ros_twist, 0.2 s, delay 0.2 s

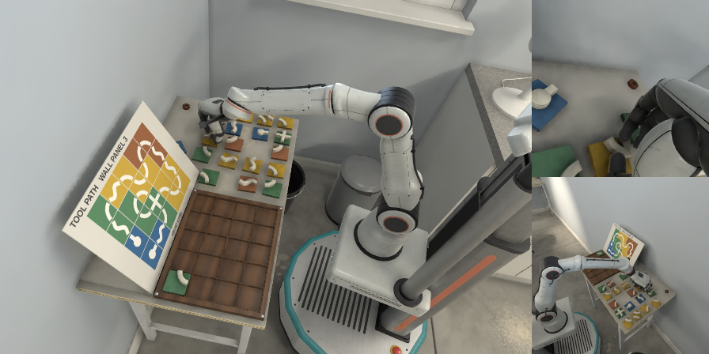R 731 -74 14, 4 -4 -100, 80 -60 6, 6, tips 25 47 155, 25 87 156, 9 62 105, -14 58 94, -31 56 84. Base. Camera 312 756 930, 14 -62 -77, -93 -35 11

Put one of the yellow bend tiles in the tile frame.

twist: {linear: {x: 0.002, y: 0.003, z: -0.008}, angular: {x: 0.00, y: 0.00, z: 0.00}}
gripper: {position: 0.000}
thumb: {thumb_x: 0.000, thumb_y: 0.006, thumb_z: 0.000}
index: {index_x: 0.003, index_y: -0.010, index_z: 0.001}
middle: {middle_x: 0.000, middle_y: 0.000, middle_z: 0.000}
ring: {ring_x: 0.000, ring_y: 0.000, ring_z: 0.000}
little: {little_x: 0.000, little_y: 0.000, little_z: 0.000}
cmd_vel: {linear: {x: 0.000, y: 0.000}, angular: {z: 0.00}}
